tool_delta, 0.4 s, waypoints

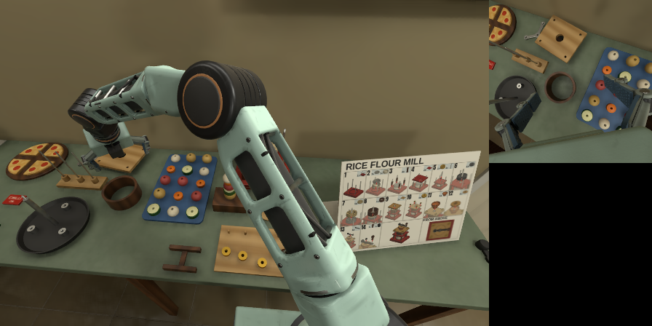R -398 516 514, -26 90 36, 84 2 55, 138. Base. Head 4 46. Camera 706, 0 72 69, 100 0 0

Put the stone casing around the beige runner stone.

R471441601507505482500 B500500500
